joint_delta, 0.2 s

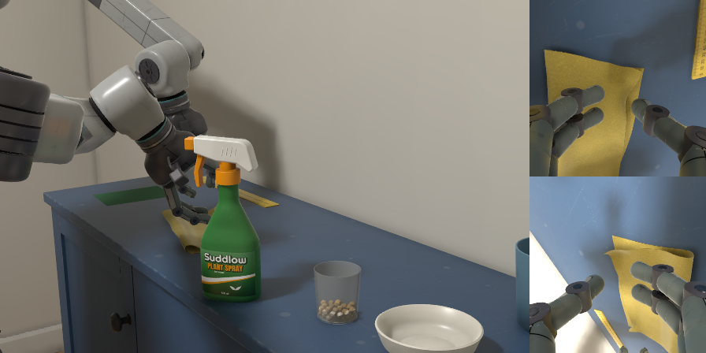R joints 81 -11 -103 92 38 -63 -88, 438 331 879, 39 46 -80, -79 -28 -55, 24, tips 0 -21 145, 12 19 147, -12 20 146. L joints 31 117 -54 122 -97 44 56, 356 520 865, 22 14 -97, 80 54 26, 24, tips 0 21 145, 12 -20 146, -12 -20 147. Torso joints 236. Camera 762 -748 1191, -21 95 -23, 98 21 -2

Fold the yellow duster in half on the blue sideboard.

R518510533547581450479499t500499500i500500500m500501500 L498500500495559535493501t500501500i500499500m500500499
